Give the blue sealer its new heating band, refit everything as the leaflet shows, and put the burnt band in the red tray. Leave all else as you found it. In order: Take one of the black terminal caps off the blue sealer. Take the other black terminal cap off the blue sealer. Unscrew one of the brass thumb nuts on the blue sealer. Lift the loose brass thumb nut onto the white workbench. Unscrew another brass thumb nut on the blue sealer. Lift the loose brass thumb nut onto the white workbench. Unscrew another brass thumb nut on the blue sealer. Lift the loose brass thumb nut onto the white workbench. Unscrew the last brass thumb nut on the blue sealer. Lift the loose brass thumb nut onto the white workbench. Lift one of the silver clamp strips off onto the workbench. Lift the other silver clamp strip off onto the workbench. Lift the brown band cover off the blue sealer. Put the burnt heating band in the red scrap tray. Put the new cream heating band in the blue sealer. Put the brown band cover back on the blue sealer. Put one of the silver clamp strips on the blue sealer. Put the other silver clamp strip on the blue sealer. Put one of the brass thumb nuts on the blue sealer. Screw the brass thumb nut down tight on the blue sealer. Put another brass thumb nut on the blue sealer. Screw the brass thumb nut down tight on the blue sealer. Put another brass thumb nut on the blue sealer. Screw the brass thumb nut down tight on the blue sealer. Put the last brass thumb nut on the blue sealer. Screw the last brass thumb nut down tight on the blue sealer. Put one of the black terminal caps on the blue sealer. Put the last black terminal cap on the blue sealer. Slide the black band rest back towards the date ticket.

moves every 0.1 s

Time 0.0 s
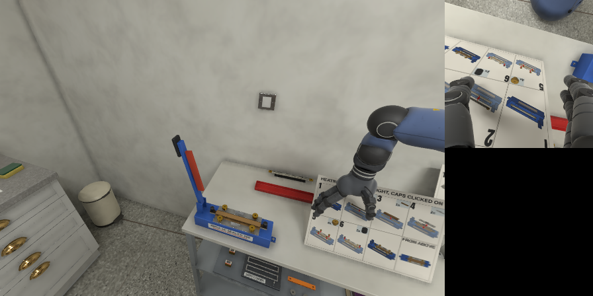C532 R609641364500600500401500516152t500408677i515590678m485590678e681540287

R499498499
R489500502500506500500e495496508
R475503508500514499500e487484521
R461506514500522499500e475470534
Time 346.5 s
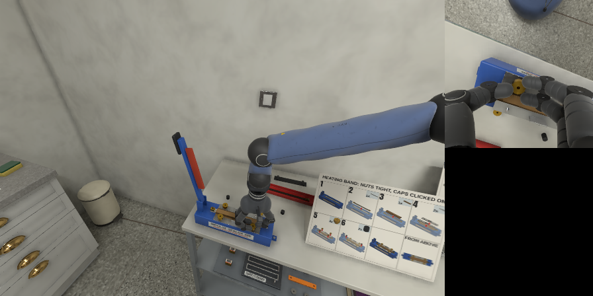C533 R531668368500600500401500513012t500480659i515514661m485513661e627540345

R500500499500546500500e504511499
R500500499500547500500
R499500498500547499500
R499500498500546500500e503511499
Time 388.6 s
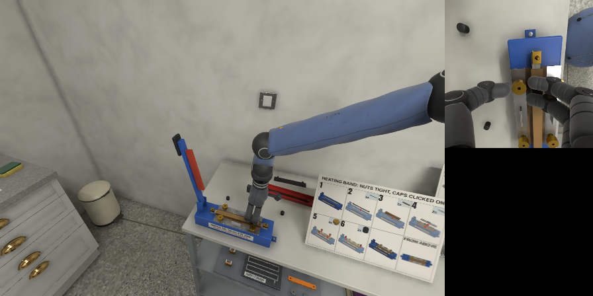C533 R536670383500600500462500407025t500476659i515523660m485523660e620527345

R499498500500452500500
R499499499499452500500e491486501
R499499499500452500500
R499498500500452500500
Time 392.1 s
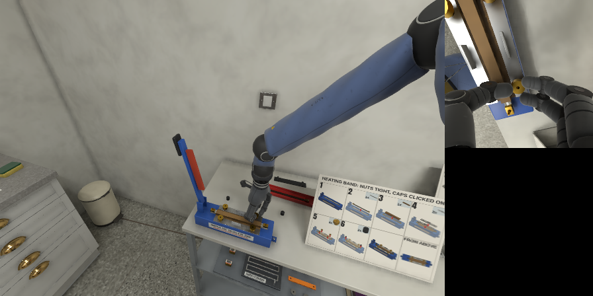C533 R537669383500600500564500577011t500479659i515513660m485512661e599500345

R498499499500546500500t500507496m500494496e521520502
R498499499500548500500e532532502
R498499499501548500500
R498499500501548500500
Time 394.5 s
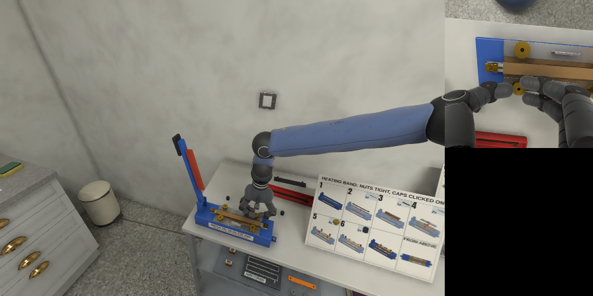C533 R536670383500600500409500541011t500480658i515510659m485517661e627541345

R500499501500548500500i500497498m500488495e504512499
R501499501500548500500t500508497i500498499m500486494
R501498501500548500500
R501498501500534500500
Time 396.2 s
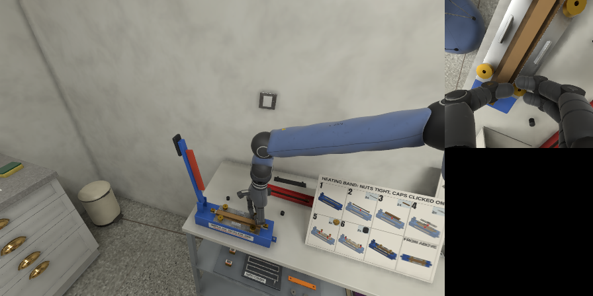C533 R536670383500600500488500599007t500481659i515504658m485518663e628544345

Rt500496500i500505500m500504500
Rt500495500i500506500m500505500
Rt500490500i500522501m500510498
R501498500t500495500i500521502m500506498
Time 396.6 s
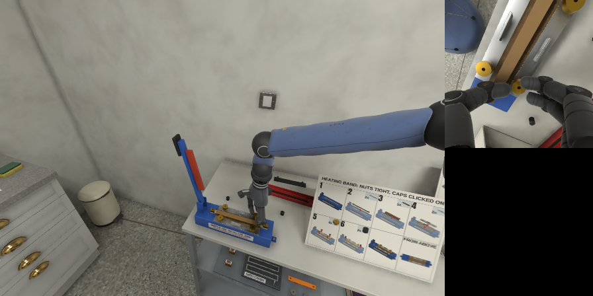C533 R537670383500600500489500599025t500473659i515516658m485525662e628544344

Ri500516502m500503498
Rm500499499
Ri500501501
hold
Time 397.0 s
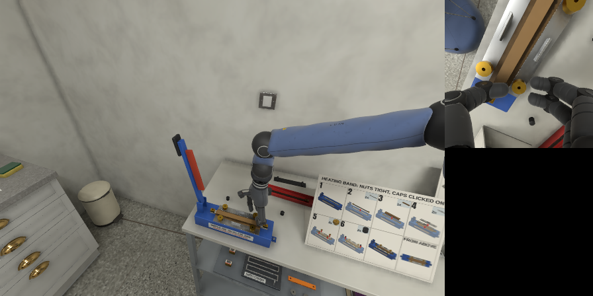C533 R536670383500600500488500599031t500472659i515526660m485526661e628544344

hold
hold
R499497499
R499488499
R499479499
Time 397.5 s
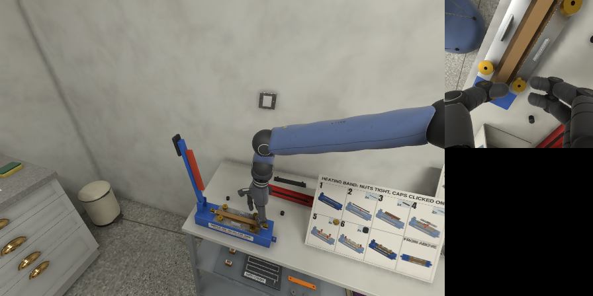C533 R536667383500600500488500599031t500472659i515526660m485526661e628543344

R499472500
R498470500e500475496
R498481499e496477498
R498493499
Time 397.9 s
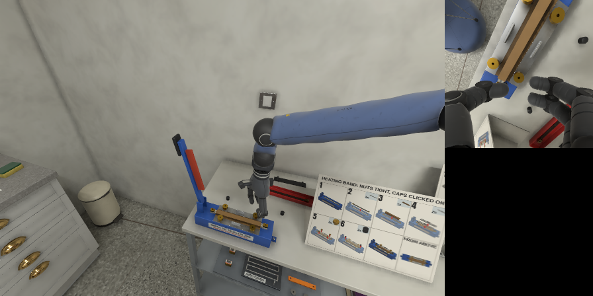C533 R536657383500600500488500599031t500472659i515526660m485526661e628533343

hold
hold
hold
hold
Rt500498503i500502503m500502502
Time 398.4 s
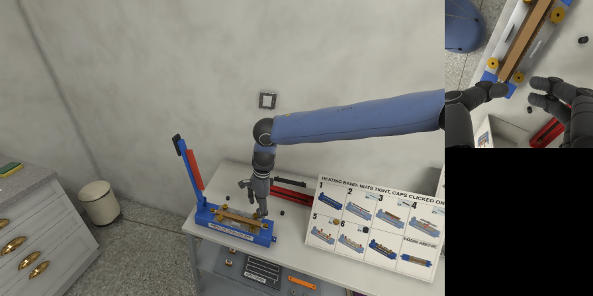C533 R536657383500600500488500599031t500472659i515526660m485526661e628533343

Rt500486513i500516513m500516512
Rt500464520i500539520m500539520
Rt500448516i500550516m500550516
Rt500452505i500543506m500543506
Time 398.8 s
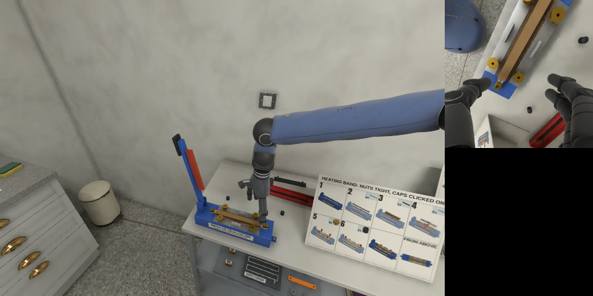C533 R536657383500600500488500599118t500429680i515569681m485569681e628533343

hold
Rt500486496i500515497m500515497
Rt500495498
hold
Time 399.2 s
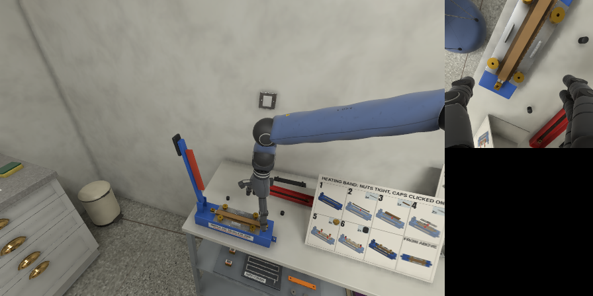C533 R536657383500600500488500599152t500409676i515589678m485589678e628533343

R494499506500493500500t500508500i500492500m500492500
R486500518500482500500t500513500i500488500m500488500
R478502529500471500500t500513500i500489500m500489500e467490515
R471502537500463500500t500510499i500490499m500490499e457485518
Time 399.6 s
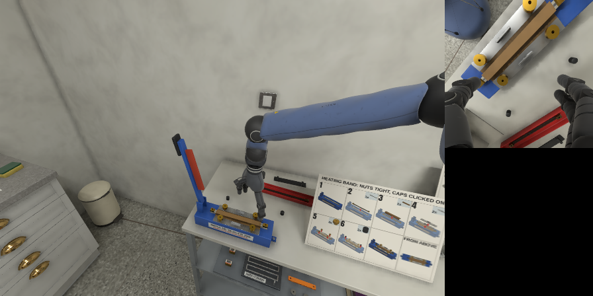C533 R529658393500600499456500590133t500422677i515577679m485577679e619530347

R468501542500459500500t500507500i500490500m500489500e453490519
R469501543501457500500t500505500i500489500m500489500e451494518
R470503541501458500500t500506500i500489500m500489500e453495515
R471504540501458500500t500507500i500489500m500489500e451497514
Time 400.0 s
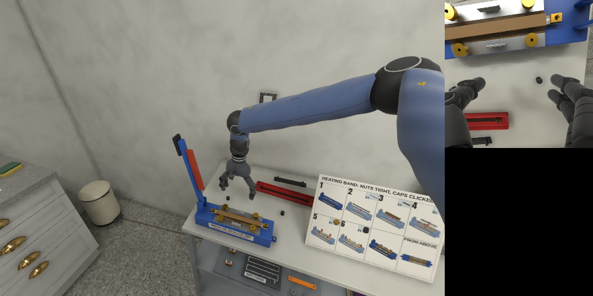C533 R517660412500600499410501544112t500430677i515564678m485564678e598526354

R472507538501457500500t500508500i500489500m500489500e452500512
R477520529501455500500t500508500i500489500m500489500e457505510
R485532519501455500500t500508500i500489500m500488500e464512509
R493536510502461501500t500508500i500488500m500488500e482523508
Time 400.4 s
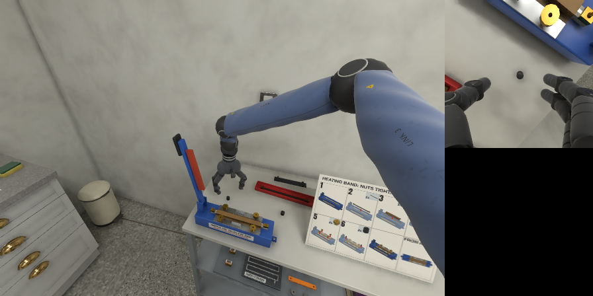C533 R509671424501600499403500478089t500439677i515551678m485550678e578527359

R498533502502470501500t500509500i500488500m500488500e501532506
R500519498501484500500t500509500i500488500m500488500e505527504
R500506497501495500500t500509500i500488500m500488500e502513502
R499499498t500511500i500488500m500488500
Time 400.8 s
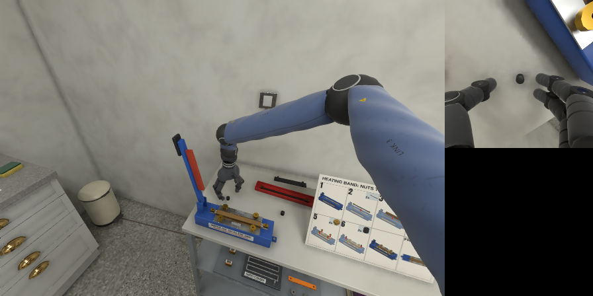C533 R508678424500600500409500457065t500450677i515537678m485536678e578536360

Rt500512500i500489500m500489500
Rt500512500i500494500m500494500
Rt500512500i500496500m500496500
R500500499t500512500
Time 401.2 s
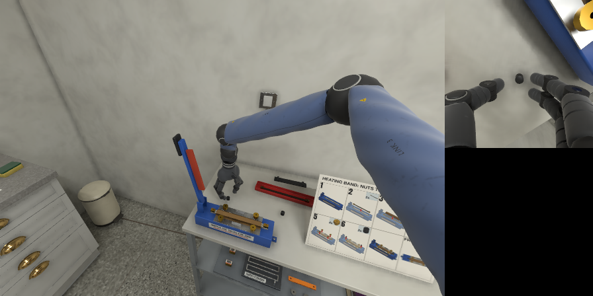C533 R508678424500600500409500458042t500464677i515529678m485528678e579536361

R500500499t500504499i500495499m500495499
Rt500503500i500499500m500500499
Rt500502500m500501500
hold
Rt500502500
R500502499i500499500m500499500
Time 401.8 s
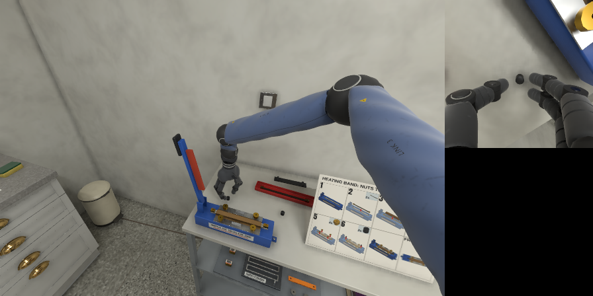C533 R508678424500600500409500458034t500470677i515527678m485528678e579536361

R501509498t500505499i500495499m500495499
R501513498t500503500i500498500m500497500
R500512499t500506499i500495499m500495499
R499507500t500500501i500501500m500500501
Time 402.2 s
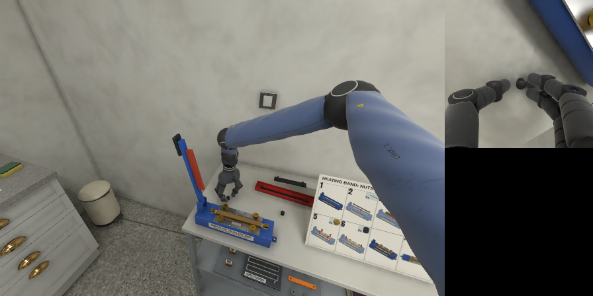C533 R509684424500600500409500458027t500474676i515524678m485524678e579540361

R499502499i500501500
hold
hold
hold
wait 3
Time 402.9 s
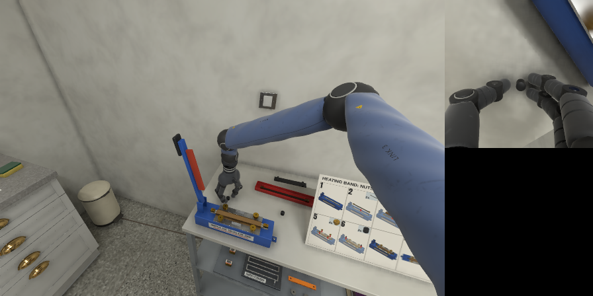C533 R509684424500600500409500458028t500474677i515525678m485525679e579540361

hold
Rt500506499i500496500m500494499
hold
R499498500t500506500i500496501m500494500
Rt500505500i500496500m500495500
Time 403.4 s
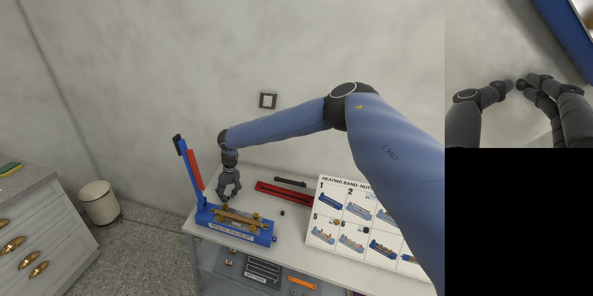C533 R509684424500600500409500458018t500480677i515521678m485519678e579540361

Rt500504500i500495500m500495500
Rt500505500i500494500m500495500
R499499499t500505500i500495500m500495500
Rt500505500i500495500m500495500
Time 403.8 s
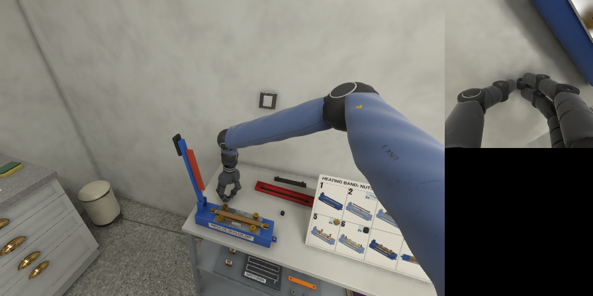C533 R509684424500600500409500458008t500485677i515515678m485514678e579540361

Rt500499500i500494500m500499500
Rt500502499i500498499m500498499
R499495499
R499488499i500500499
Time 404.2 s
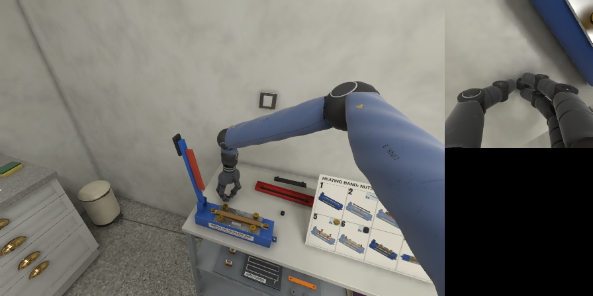C533 R509683424500600500409500458007t500484677i515514678m485513678e579540361

R499476499500497500500
R499463499500492500500e498473496
R498454497499487500500
R496448493499483499500
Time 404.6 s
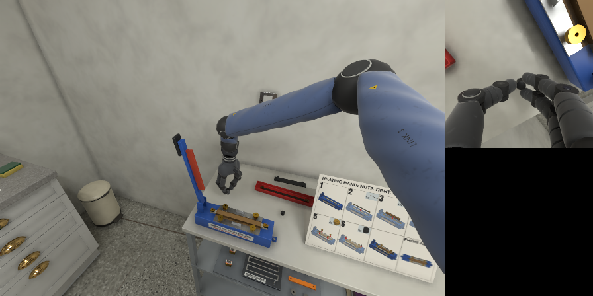C533 R509666423500600500417500445007t500484677i515515678m485513678e580528359

R492452481500480499500
R486464464500479500500e502466490
R482479453499480500500e501473491
R480490448499481500500e498482494
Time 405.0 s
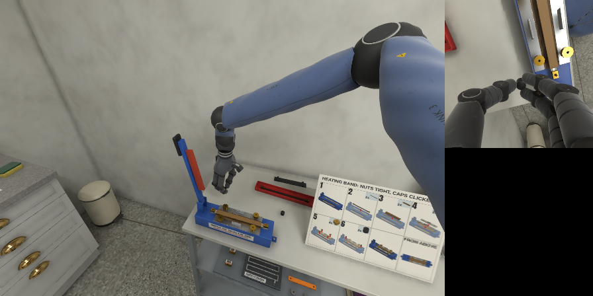C533 R503653407500600501438501422007t500484677i515515678m485513678e581511354

R474498451499481500500
R467501459499481500500
R470509474499483499500
R482520490499487500500
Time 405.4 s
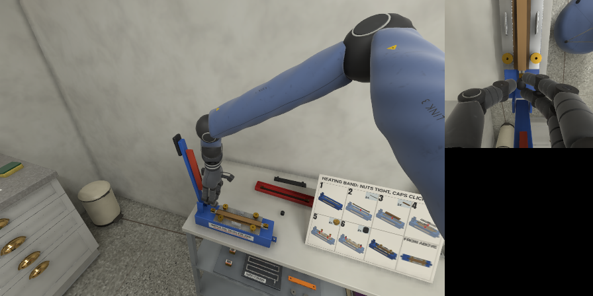C533 R492655393501600501459501409007t500485677i515515678m485514678e575508354

R492521499499492500500
R499511500
hold
hold
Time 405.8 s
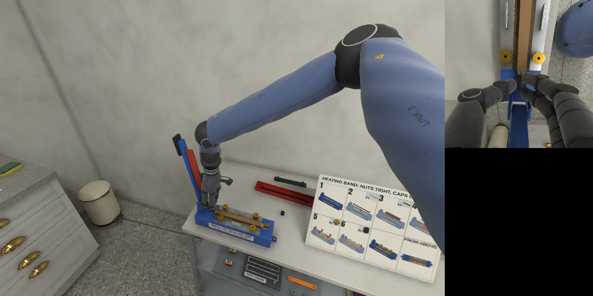C533 R490661392500600500465500406007t500485677i515515678m485514678e572512355

hold
hold
R498502500
R497505501
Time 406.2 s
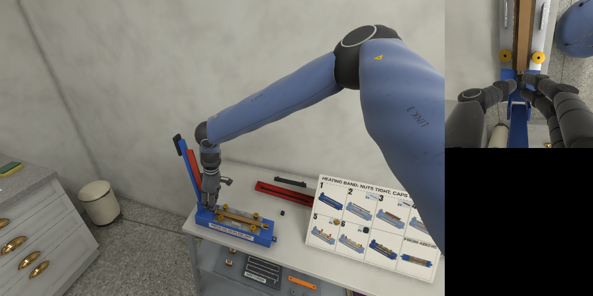C533 R490661392500600500465500406007t500485677i515515678m485514678e572512356

R498505500e496505502
R499505499e497505502
R499504499e499505502
R498504500e499506502
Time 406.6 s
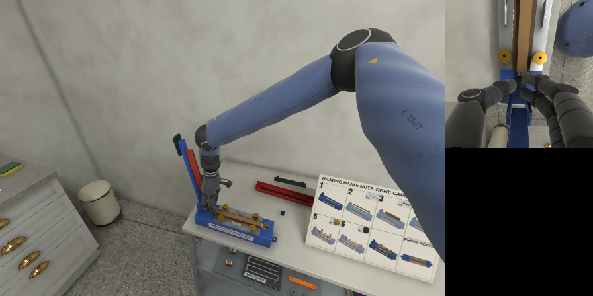C533 R490664392501600500465500406007t500485677i515515678m485514678e571514356

Re499506502
R499500499
hold
hold
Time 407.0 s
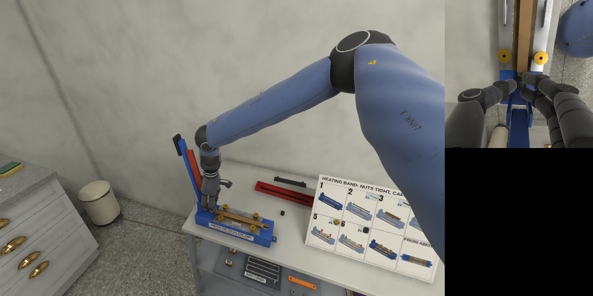C533 R490665393500600500465500406007t500485677i515515678m485513678e571515357

Rt500504498i500498499m500498499
Rt500507497i500495498m500495498
R498501499t500511495i500492497m500492497
R498502499t500512495i500491496m500491496
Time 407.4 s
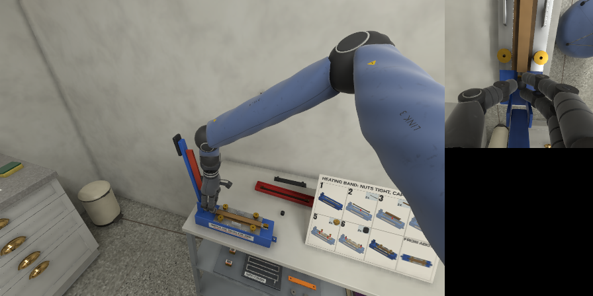C533 R490665393501600500465500406004t500486676i515514678m485512678e571515357

R499503499t500512495i500490496m500491496
R499504499t500513494i500489496m500491496
R498505499t500515493i500488495m500490496
R498506499t500516493
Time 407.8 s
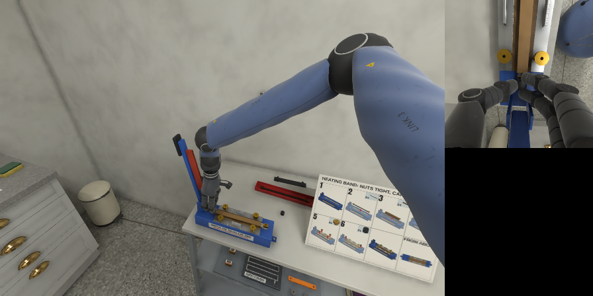C533 R490666393501600500465500406002t500487675i515513677m485510676e571516357

R498505499
Rt500515494
R498502498
R498499498
R498499499
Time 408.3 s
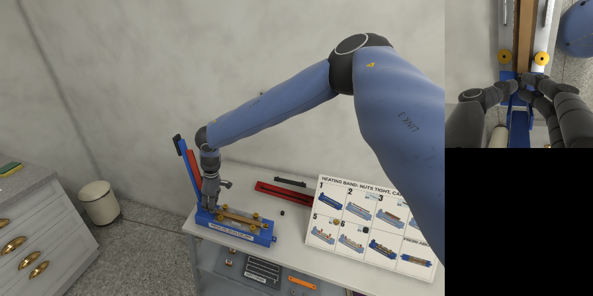C533 R490666393501600500465500406002t500487675i515514677m485510677e571516357

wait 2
R498499498t500511495i500491497m500494498
Rt500508497i500493498m500497499
R498498499t500506498i500495499m500498500
Rt500504498i500496499m500499500
R498498498t500504499i500496499m500499500
R498497498t500503499i500497499m500500499
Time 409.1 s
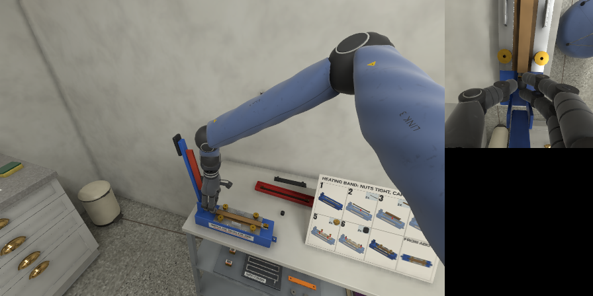C533 R490665393501600500465500406004t500486676i515514678m485511678e571515357

Rt500503499m500501500
R498498499t500503499
Ri500498499
Rt500502499
hold
Rt500501500i500499500
Rt500499500i500501500m500501500
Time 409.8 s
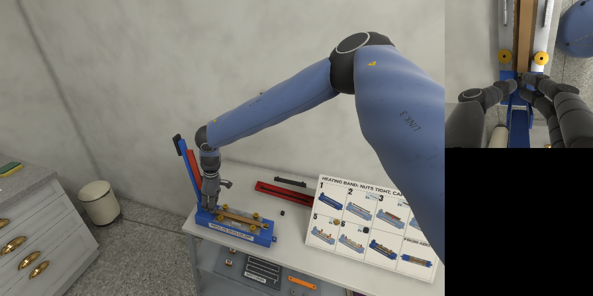C533 R490665393501600500465500406006t500485677i515515678m485512678e571515357

Rt500498500i500502500m500502500
Rt500497500i500504500m500504500
Rt500496500i500505500m500505500
Rt500488500i500513500m500513501
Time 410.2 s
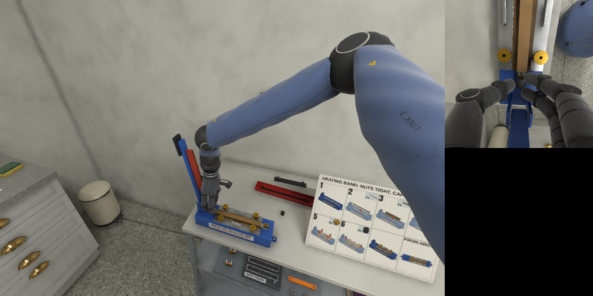C533 R490665393500600500465500406014t500481677i515519678m485516678e571515357

Ri500510500
Ri500507500m500509500
Ri500502500
Rm500502500
hold
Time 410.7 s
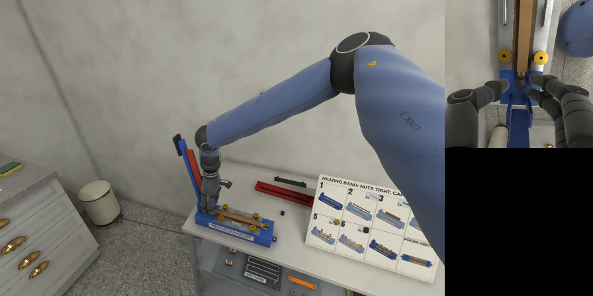C533 R490665393500600500465500406034t500471677i515528678m485527678e571515357

R499498499m500501500
R499491499e500494498
R499484499e501491497
R502480499500501500500e505489496
